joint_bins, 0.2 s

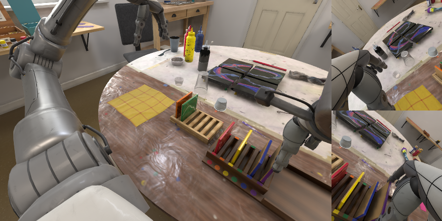R joints 107 37 -68 119 -102 96 -78, 439 39 127, 0 0 -100, 100 5 0, 61, tips 10 -1 134, 17 103 137, 7 49 67, -12 47 60. L joints 8 92 41 120 96 -99 34, 444 507 263, 0 0 -100, -100 0 0, 104, tips 9 10 133, 25 -112 135, 7 -113 135, -11 -113 131. Torso joints 456. Base. Head 48 40. Camera 110 65 414, 51 56 -65, 74 -67 0

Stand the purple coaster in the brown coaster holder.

127 128 127 127 127 127 127 111 128 128 128 128 128 128 128 128 128 128 128 128 128 128 128 128 128 128 128 255 128 128 128 128 128 128 128 128 128 128 128 128 128 128 128 128 128 128
